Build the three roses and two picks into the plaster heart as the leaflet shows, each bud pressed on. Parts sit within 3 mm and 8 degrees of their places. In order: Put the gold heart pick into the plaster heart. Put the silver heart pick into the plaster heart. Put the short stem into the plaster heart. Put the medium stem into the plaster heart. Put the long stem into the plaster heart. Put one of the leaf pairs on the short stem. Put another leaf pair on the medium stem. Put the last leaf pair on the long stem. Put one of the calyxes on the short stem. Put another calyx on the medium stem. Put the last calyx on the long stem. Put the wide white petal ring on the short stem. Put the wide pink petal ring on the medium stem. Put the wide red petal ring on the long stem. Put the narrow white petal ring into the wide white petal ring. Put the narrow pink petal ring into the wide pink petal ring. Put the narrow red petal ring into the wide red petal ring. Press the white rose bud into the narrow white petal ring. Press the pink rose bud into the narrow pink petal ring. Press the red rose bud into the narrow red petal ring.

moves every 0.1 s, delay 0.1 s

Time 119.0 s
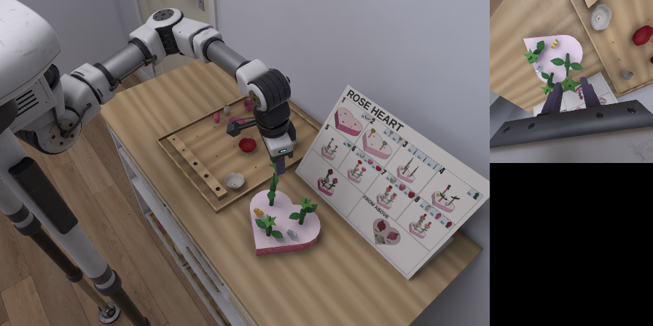C549 R522669385513599504473500596035e456619451

R495501496
R497503497
R499505499
R500506500
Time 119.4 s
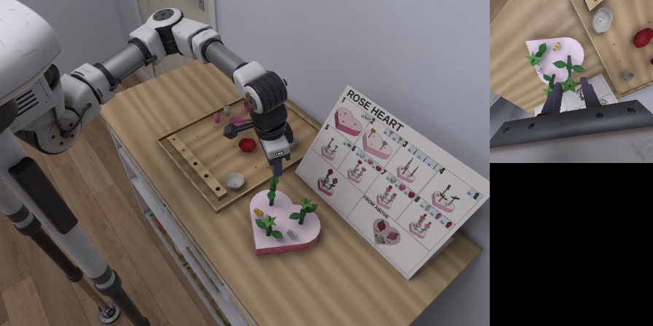C549 R520670384514599504473500596035e456619451

R500506500
R500506500
R500506500
R500505499
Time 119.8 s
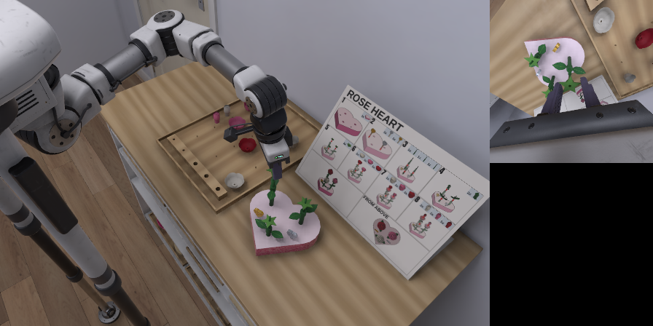C549 R520672384513599504473500596035e456620452

R500505499
R500506499
R500506500
R499506500
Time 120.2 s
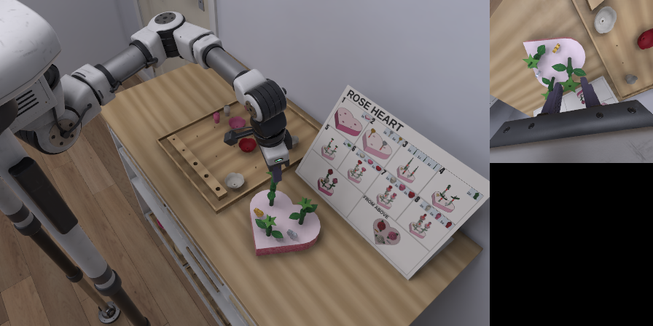C549 R520674384514599504473500596035e456621452

R499506500
R500506500
R501505500
R500505500
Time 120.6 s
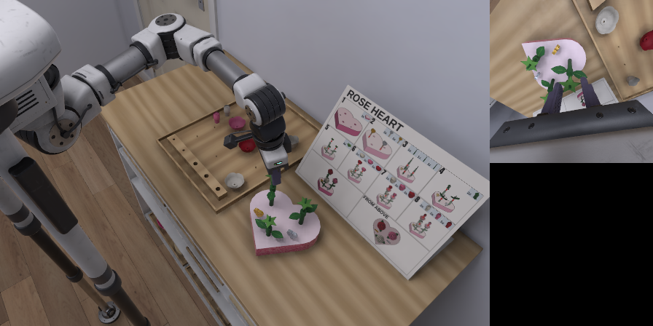C549 R520677384513599504473500596035e456622452

R500505500
R500504500
R500502500500500500514
R500501500500500500511
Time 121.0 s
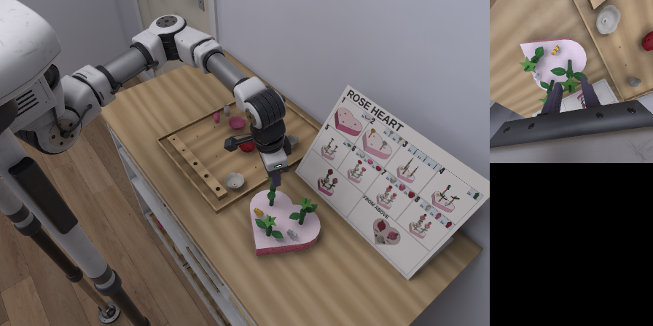C549 R520679384514599504473500596035e456623452

hold
hold
hold
hold
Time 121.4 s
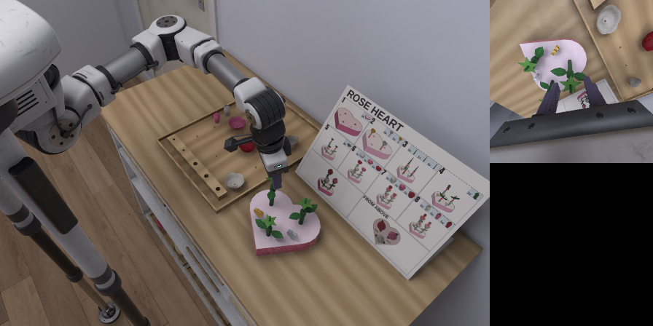C549 R520679384514599504473500596046e456623452

hold
hold
hold
R500490500
R499480500
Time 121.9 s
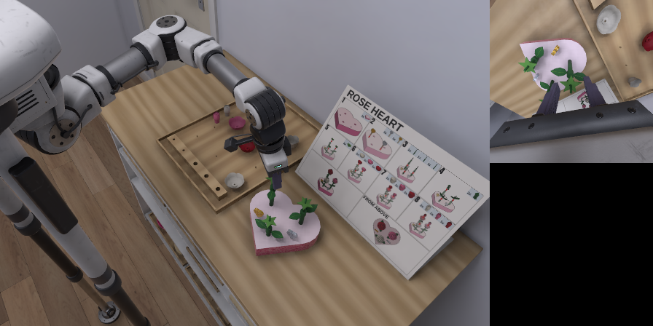C549 R520679384514599504473500596046e456623452

R496474503
R490475508500501500500
R477485518500503500500e477498517
R465500526500505500526
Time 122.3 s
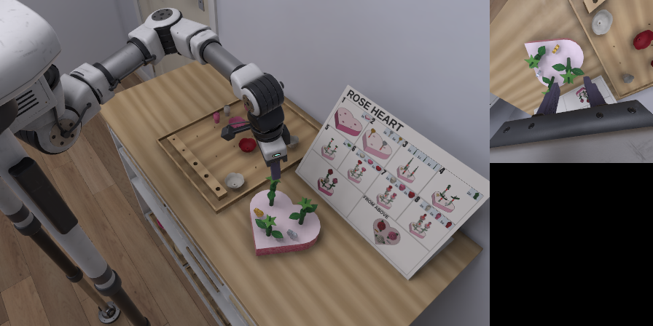C549 R518670385514599504473500596046e454619453

R465521528500506500500
R471537526500507500500
R477547523500507501500
R480549521500506501500
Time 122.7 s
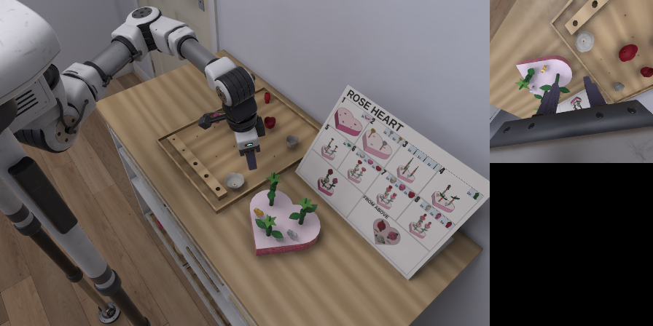C549 R505677396515599502482500598046e438624463

R483549519500506500500
R486546516500505500500
R491536511500503500500e485520503
R495524505500502500500
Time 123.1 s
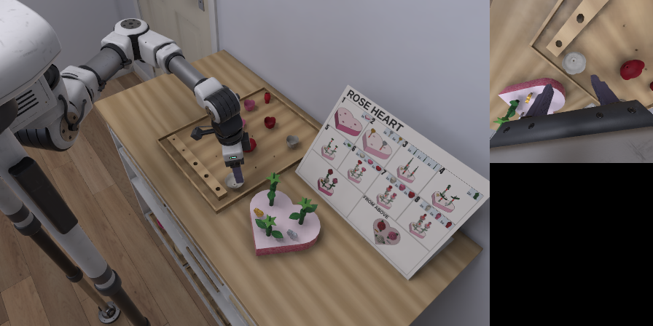C549 R497697404514599501490500600072e426635468

R498512501
R500504500
hold
hold
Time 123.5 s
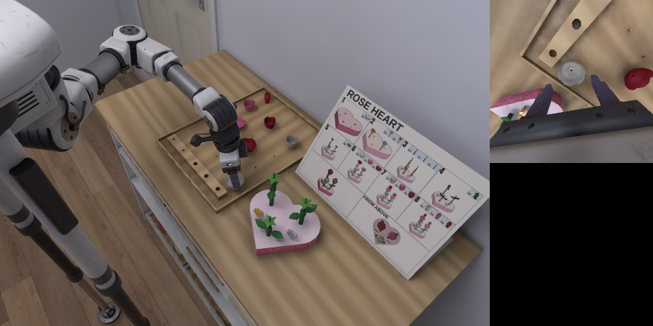C549 R496704405514599501492500600072e424638468

R499508502500499500500
R498516503501498501500
R498519502
R500516501
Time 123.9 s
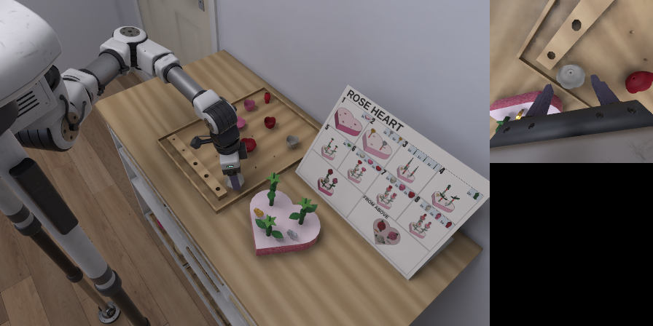C549 R496707406514599501491500600072e424640468

R500510500
hold
hold
R500499500500500500460
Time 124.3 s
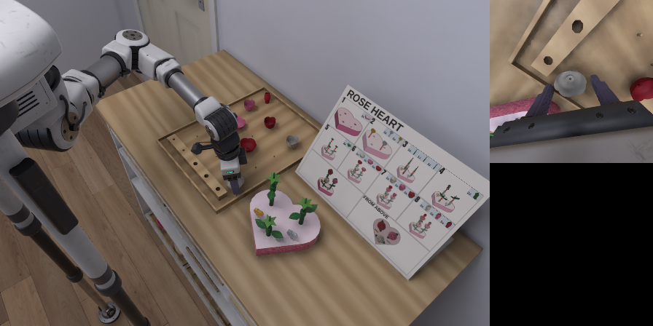C549 R496712406513599502490499600072e424642468

R500500500500500500460
R500500500500500500460
hold
R500500500500500500460
R500500500500500500490
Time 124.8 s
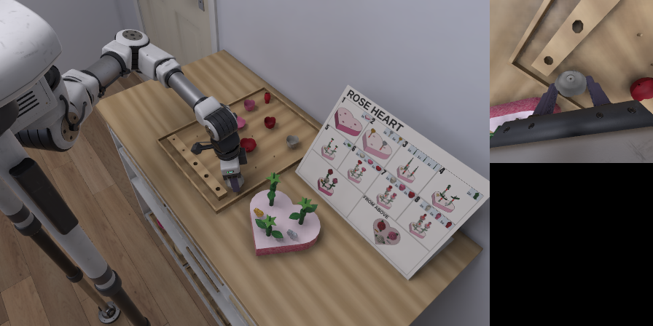C549 R496712406513599502490499600054e424642468

R500500500500500500490
R500500500500500500490
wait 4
R500489500
R500478498500499500500
R500470493500494500500e504490500
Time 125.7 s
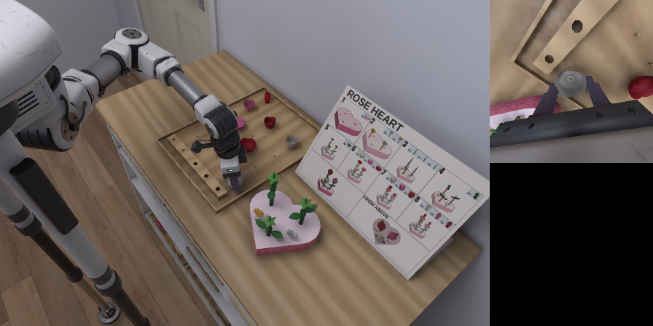C549 R496709406513599502490499600054e424641468

R501468488500489500500
R502469483500484500500
R502472479500481500500
R502474475500481500500
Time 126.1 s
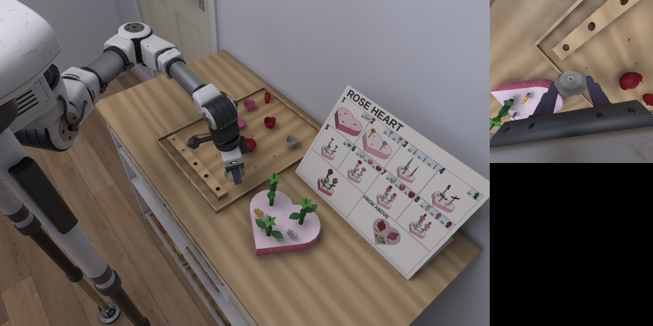C549 R496696400513599504472500596054e429636467

R502474474500481500500
R503475472500480500500
R505476471499480500500
R507478471500481500500
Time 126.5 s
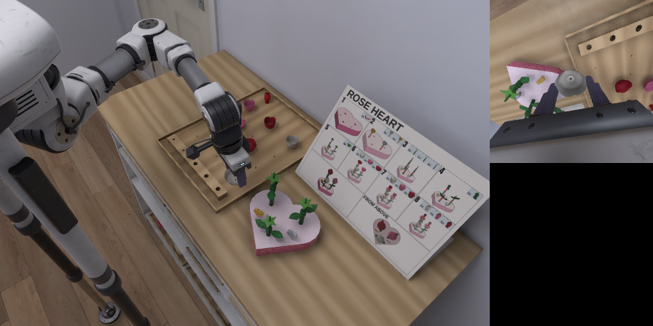C549 R497685389511599508446499584054e441631462

R508481472500481500500e533491479
R512483473500480500500
R516484474499480500500e529481476
R521488475500481500500e527472474
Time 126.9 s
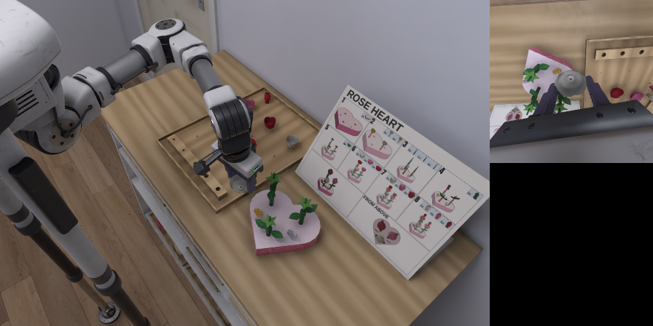C549 R502677377508599511424499565054e455626453

R525493477500481499500e525479474
R529499480500481499500
R530505484500483499500
R524510488500489500500
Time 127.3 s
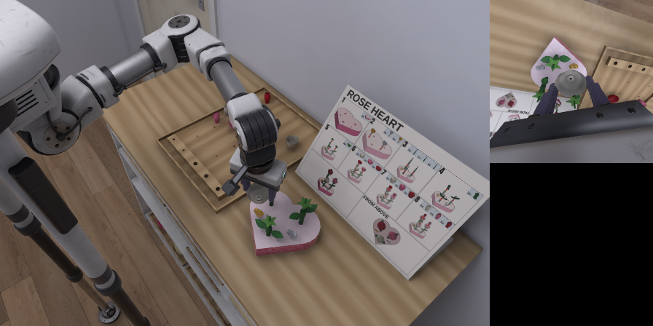C549 R513674368505599513409499541054e466618442

R516512492499495500500
R508509496499498499500
R503503499
hold
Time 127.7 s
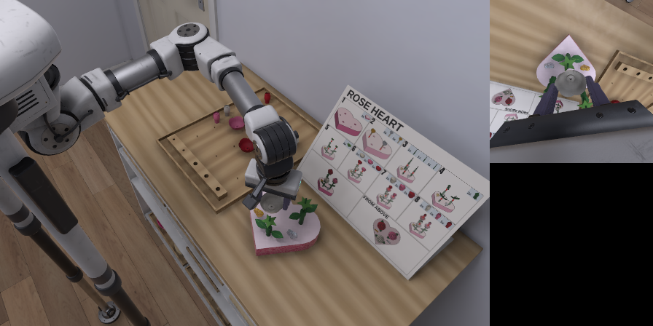C549 R519678365505599513406500534054e471620436

hold
R500500499
R499501497
R498501495
R498501494
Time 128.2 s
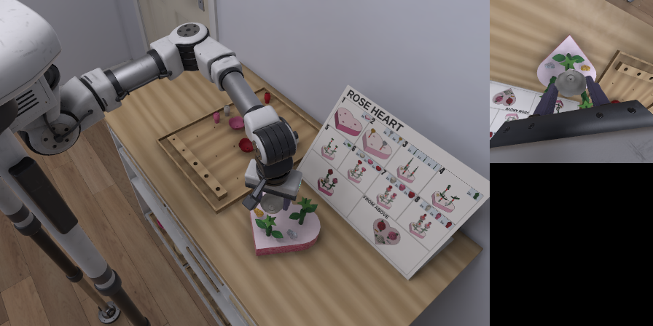C549 R519678364505599513406500534054e472620436

R498501494
R498501494
R499501495
R499503497
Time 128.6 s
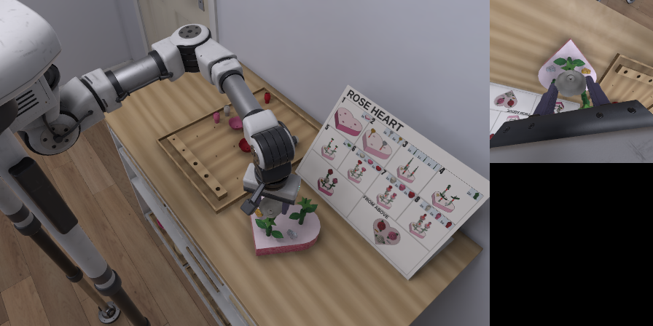C549 R518679362505599513406500534054e473620434

R499505499
R499506500
R500506500
R500506500
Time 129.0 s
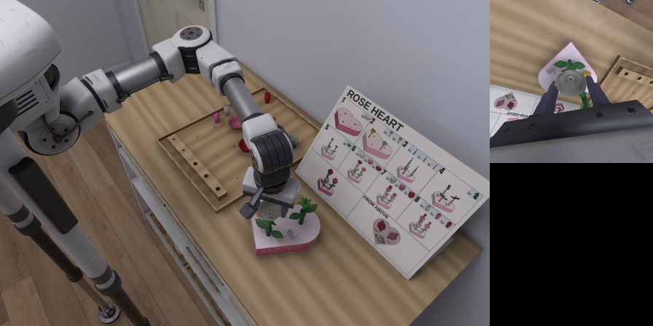C549 R517681361505599513406500534054e473621434

R500506499
R500500500
R500499501
R501499501
